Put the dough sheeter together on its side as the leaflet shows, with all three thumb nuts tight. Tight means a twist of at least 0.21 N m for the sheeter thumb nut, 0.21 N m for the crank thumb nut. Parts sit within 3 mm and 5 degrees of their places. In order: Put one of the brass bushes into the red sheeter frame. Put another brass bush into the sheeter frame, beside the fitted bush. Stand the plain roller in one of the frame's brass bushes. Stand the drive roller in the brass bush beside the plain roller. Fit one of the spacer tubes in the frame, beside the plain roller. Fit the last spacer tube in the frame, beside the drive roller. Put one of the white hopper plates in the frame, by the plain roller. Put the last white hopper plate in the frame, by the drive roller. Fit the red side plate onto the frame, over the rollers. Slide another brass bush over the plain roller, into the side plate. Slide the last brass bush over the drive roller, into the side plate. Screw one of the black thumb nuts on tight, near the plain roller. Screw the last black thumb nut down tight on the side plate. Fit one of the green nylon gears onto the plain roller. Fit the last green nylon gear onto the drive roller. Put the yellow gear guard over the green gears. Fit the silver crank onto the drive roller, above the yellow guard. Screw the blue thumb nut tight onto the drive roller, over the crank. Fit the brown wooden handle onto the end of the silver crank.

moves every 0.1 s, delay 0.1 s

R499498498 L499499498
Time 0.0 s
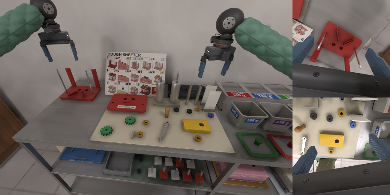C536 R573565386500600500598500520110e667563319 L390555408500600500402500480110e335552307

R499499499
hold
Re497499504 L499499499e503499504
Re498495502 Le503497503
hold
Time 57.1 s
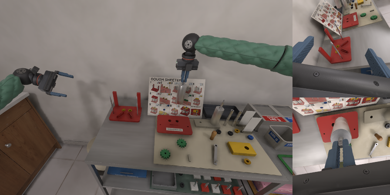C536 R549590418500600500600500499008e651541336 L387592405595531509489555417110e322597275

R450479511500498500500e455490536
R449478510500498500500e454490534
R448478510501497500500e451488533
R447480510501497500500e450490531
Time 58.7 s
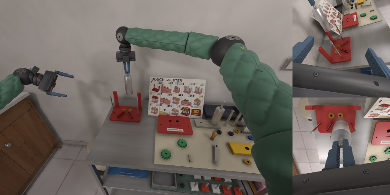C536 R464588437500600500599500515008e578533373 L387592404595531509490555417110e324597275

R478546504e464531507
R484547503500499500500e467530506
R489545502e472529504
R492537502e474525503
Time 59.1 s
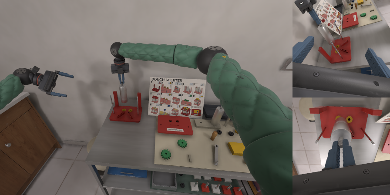C536 R454608439500600500599500517008e567543375 L388592404595531509489555417110e324597274

R495528501
R498520501
R500513499
R501506498500499500500
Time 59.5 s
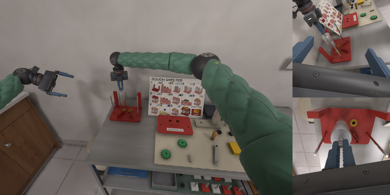C536 R452621440500600500599500517008e563550376 L388591404595531509489555417110e324597274

R501501498
R501499498
hold
hold
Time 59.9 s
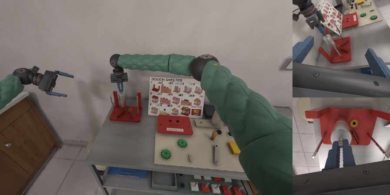C536 R451623440500600500598500518008e562552376 L388591404595531509489555417110e323597274

hold
hold
R502496499
R503496499
R504496499
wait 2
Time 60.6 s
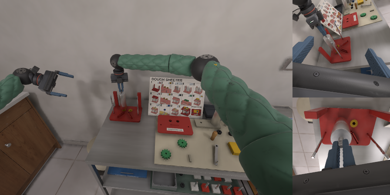C536 R452623440500600500598500518008e563552376 L388591404595531509490555417110e324597275

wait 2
R501497499
R501498499499501500500
R501500499
R501501499
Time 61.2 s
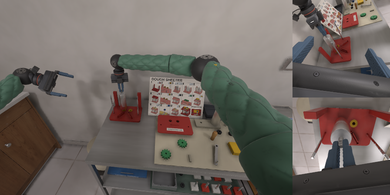C536 R452624440501600499599500517008e563552376 L388591404595531509490555417110e324597275

R501502499
R501501498
R501501498
R502501499
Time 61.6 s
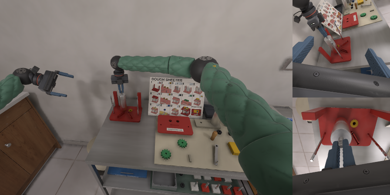C536 R452626440501600499599500517008e562554376 L388591404595531509489555417110e324597274

R502502499
R502502499
R501502499
R502496498
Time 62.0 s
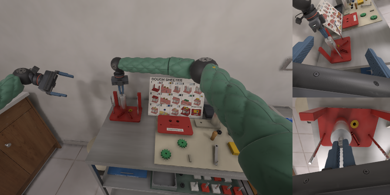C536 R452628440500600499599500517008e562555376 L388591404595531509490555417110e324597275

hold
hold
hold
R501496499
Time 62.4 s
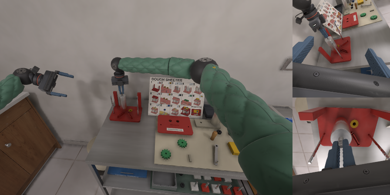C536 R452628440501600499599500517008e562555376 L388592404595531509490555417110e324597275

R501498499500500500514
L502498498
hold
hold
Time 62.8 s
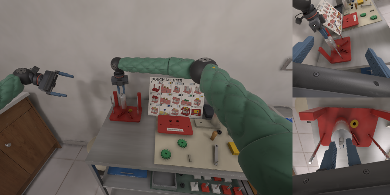C536 R452628440501600499599499517022e562555376 L388591404595531509489555417110e323597275

hold
hold
hold
hold
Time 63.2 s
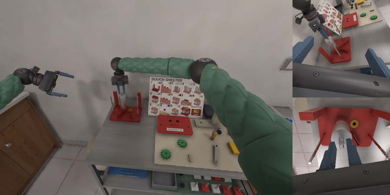C536 R452628440501600499599499517022e562555377 L388592404595531509490555417110e324597275

R502486498
R504473498501500500510
R515459497
R529453494500501500500e518480498
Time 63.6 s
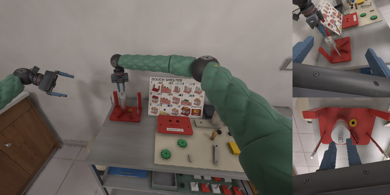C536 R453621439501600500599499517030e563553376 L388592404595531509490555417110e324597275

R544455491500502501500e534481496
R554464486499503501500e542487494
R562473485499503500500e548491491
R563481485500503500500e550495488
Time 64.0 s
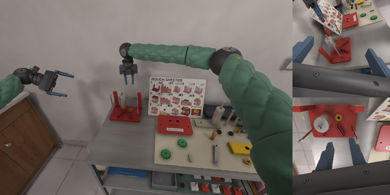C536 R471605436500600500599500514032e581544374 L388591404595531509489555417110e323597275

R566486485500503500500e553500485
R567488485499503500500e551501483
R568492484499503500500e551502480
R568493483499503500500e550504478
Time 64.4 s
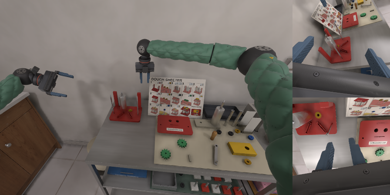C536 R497599430500600500600500510032e605541367 L387591404595531509490555417110e323597275

R567495482499503500500e546504477
R567495483499503499500e546505474
R567495485500503499500e544504472
R568495487500503500500e543505470
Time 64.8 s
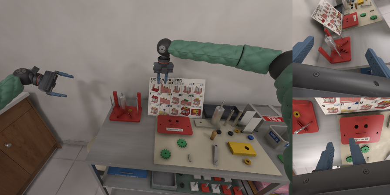C536 R524598423500600500600500505032e629541355 L387591404595531509489555417110e323597275

R567496486500503500500e540505469
R567496485499503500500e539506467
R565497485499503500500e535506467
R567497487500503500500e534506465
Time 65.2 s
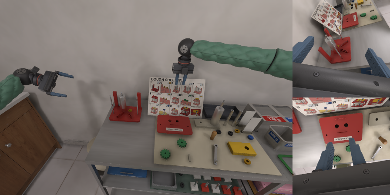C536 R552596418500600500600500501032e649543340 L387591405595531509489555417110e322597275

R565499487500503500500
R565497487500503500500
R565499486500503499500
R564502486500503499500e524505465
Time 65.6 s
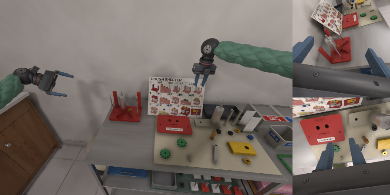C536 R579595413499600500600501497032e665545322 L387591405595531509489555417110e322597276

R563508486500503500500
R562514486500503500500
R558527486
R550538488500502499500
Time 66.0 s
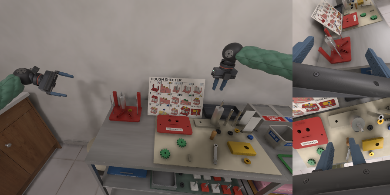C536 R605600408499600500600501493032e676549304 L387591405595531509489555417110e322597276

R533543492
R517542495
R504533498
R500523499
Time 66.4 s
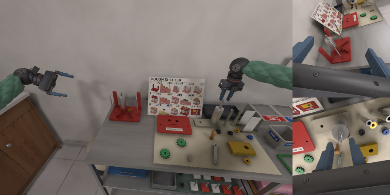C536 R617618406500600500600500491032e680554295 L386591405595531509489555417110e322597277

R498512499
R499506498e496499509
R499503498e497498509
Re496499509
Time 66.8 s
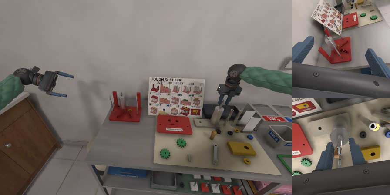C536 R618625406500600500600500491032e680555295 L386591405595531509489555417110e322598276

R499500499
hold
hold
hold
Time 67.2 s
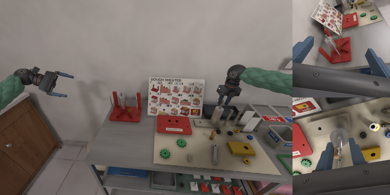C536 R617625406500600500600500491032e680555295 L386592405595531509489555417110e322597276

hold
hold
R498498498
R497498498
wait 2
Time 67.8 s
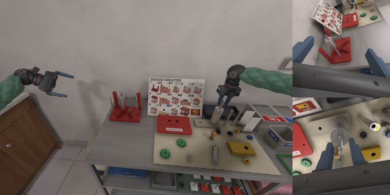C536 R617625406500600500600500491032e680555295 L386592405595531509489555417110e322597276

hold
R499499499
R498504498500501500500
R498506498
R498504498
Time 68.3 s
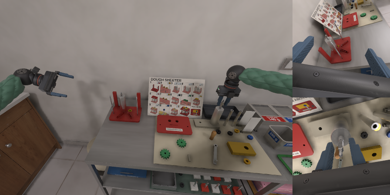C536 R617627406500600500600500490032e680555295 L386592405595531509489555417110e322597276

R499500499500500499468
hold
hold
hold
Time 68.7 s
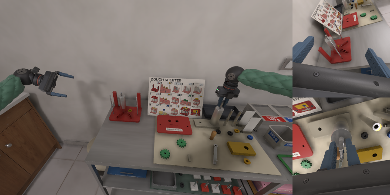C536 R616628406501600500600499490010e679555296 L386592405595531509489555417110e322597276

hold
hold
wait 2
R499485498
R498472499
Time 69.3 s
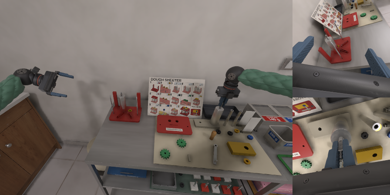C536 R616628406500600500600500490008e679555296 L386592405595531509489555417110e322597276

R489457502501500500500
R478450504
R466447506
R458454508
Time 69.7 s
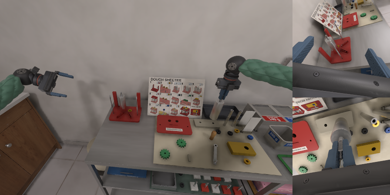C536 R611612407501600500600499490008e678553297 L386591405595531509489555417110e321597276

R450462510e480489538
R448469510e476487542
R446472511e473488544
R446474511e472490543
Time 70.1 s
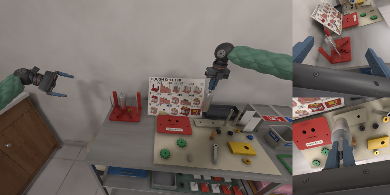C536 R591598411501600500600499490008e672549310 L386591405595531509489555417110e322597276

R446477510e469491544
R446479510e467489543
R445482510e464491544
R445482510e462492543
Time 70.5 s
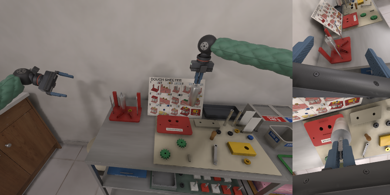C536 R569591416501600500600499490008e662544325 L387591405595531509489555417110e322597276

R446482510e460489541
R446482510e458490540
R444481511500499501500e455490540
R445482511e454491538
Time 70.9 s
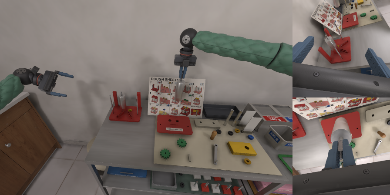C536 R547585420501600500600499490008e648540339 L387591404595531509489555417110e322597275

R446483510e451491537
R445482510e449490535
R446484511
R445485513
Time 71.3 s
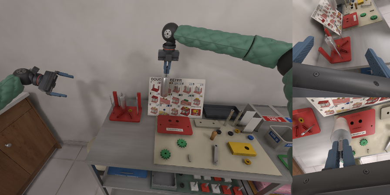C536 R524580425500600500600500491008e631536352 L387592404595531509489555417110e323597275

R445486512
R445487511e443494527
R446489511e441494525
R444491512e438495523
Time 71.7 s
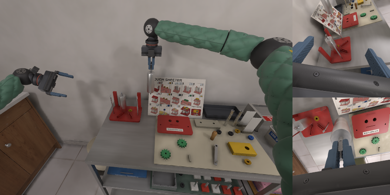C536 R501576431500600500600500491008e612533362 L387592404595531509489555417110e323597275

R445497511e438501521
R447504509e439506519
R452516509e444513516
R459528508e448517514
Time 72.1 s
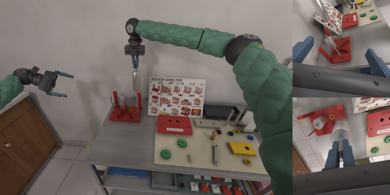C536 R477577436500600500600500491008e591531370 L387592404595531509490555417110e323597275

R472542506e461526511
R486549503e474530508
R500553501e485532506
R505551499e490530504
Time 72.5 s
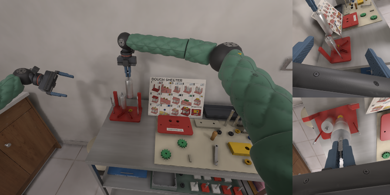C536 R467596438500600500600500491008e579539374 L388592404595531509490555417110e324597275

R506545498e489527504
R503537498e488524503
R501526499e487520503
R501520499e487518503
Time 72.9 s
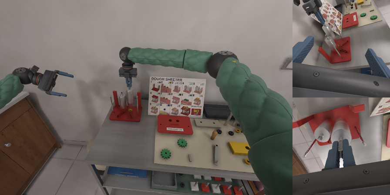C536 R467614438500600500600500491008e579548374 L387591404595531509489555417110e323597274

R502511499e488511502
R502506498
R502500498
R501497499
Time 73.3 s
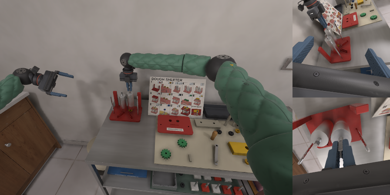C536 R467621438500600500600500491008e578552375 L388591404595531509490555417110e323597274

hold
hold
R502496499
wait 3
R502496498
R503496499
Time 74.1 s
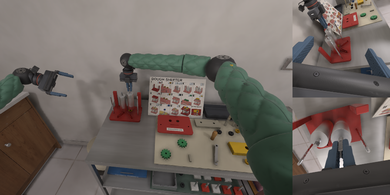C536 R467621438500600500600500491008e578552375 L388591404595531509489555417110e323597274

R503496499
hold
hold
hold
R499496499
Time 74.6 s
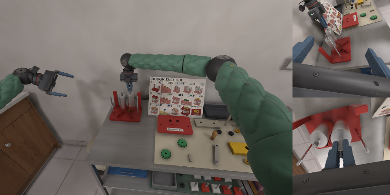C536 R468621438500600500600500491008e579552375 L387591404595531509489555417110e323597274

R497496500
R495496500500499500500
R496497500
R497498500
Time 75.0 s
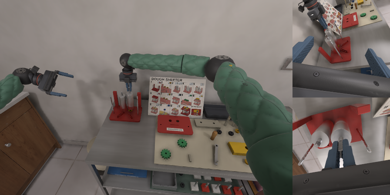C536 R466621438500600500600500492008e577552375 L387591404595531509489555417110e323597274

R499499500
R500500499
R501501498
R501502498
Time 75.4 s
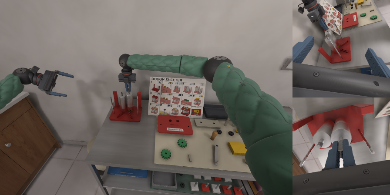C536 R465623439500600500600500492008e576553375 L388591404595531509490555417110e323597274

R501502499
R501502499
R502502499
R502502499
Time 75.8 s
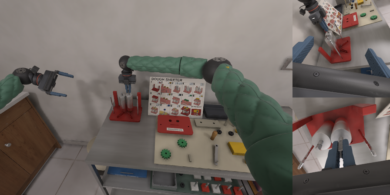C536 R465625439500600500600500492008e576555375 L388591404595531509489555417110e323597274

R502502499
R501502498
hold
R502496499
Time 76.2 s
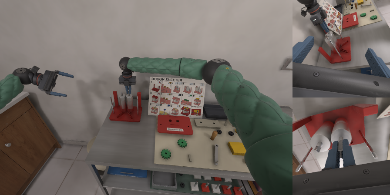C536 R465627439500600500600500492008e576556375 L388591404595531509489555417110e323597275

hold
hold
hold
hold
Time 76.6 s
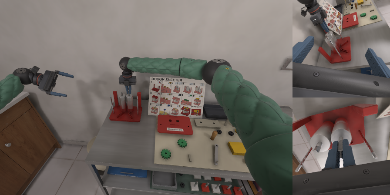C536 R465627439500600500600500492008e576556375 L388591404595531509490555417110e323597275

R501498498500500500515
R501498499500500500514 L502498498
hold
hold
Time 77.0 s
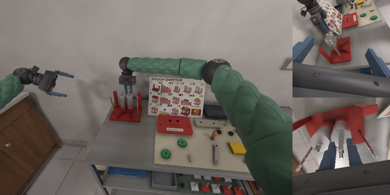C536 R465627439500600500600500492023e576556375 L388591404595531509489555417110e323597275

hold
hold
hold
hold
hold
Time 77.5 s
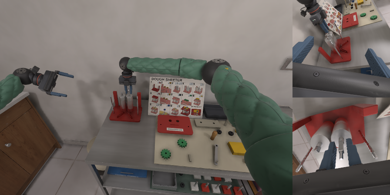C536 R465627439500600500600500492022e575556375 L388591404595531509489555417110e323597275

hold
R501487498
R501474498
R503458498
R508451497500500500518e497482500
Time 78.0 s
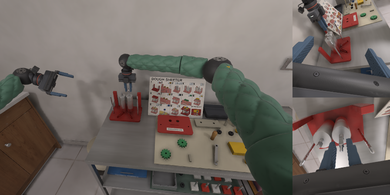C536 R465621439500600500600500492022e576554375 L388591404595531509490555417110e323597275

R522448495e511477497
R540452492e527481494
R556465489e541489490
R566476488e550494486
